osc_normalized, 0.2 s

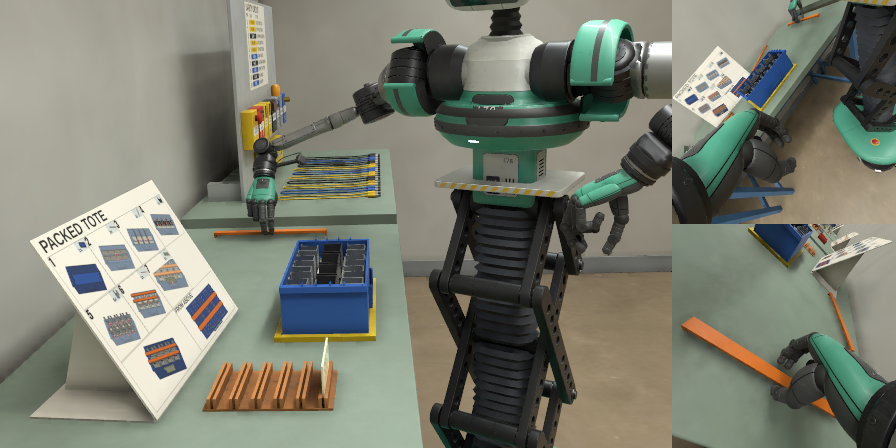R 47 -641 25, 0 0 -100, 87 50 0, 34, tips 15 23 125, 24 71 125, 6 71 125, -10 41 66, -21 39 60. L 334 278 170, -3 -3 -100, -9 100 -3, 23, tips 15 -28 124, 24 -66 125, 6 -66 125, -10 -40 66, -21 -39 59. Base. Camera 1476 549 507, -80 -54 -25, -55 83 -4

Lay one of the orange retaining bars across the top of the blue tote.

[0.000, 0.001, -0.048, 0.000, 0.000, 0.000, 0.30, 0.000, 0.000, 0.000, 0.000, 0.000, 0.000, 0.000, 0.000, 0.000, 0.000, 0.000, 0.000, 0.000, 0.000, 0.000, 0.000, 0.000, 0.000, 0.000, 0.000, 0.000, 0.51, 0.000, 0.000, 0.000, 0.000, 0.000, 0.000, 0.000, 0.000, 0.000, 0.000, 0.000, 0.000, 0.000, 0.000, 0.000, 0.000, 0.000, 0.000]
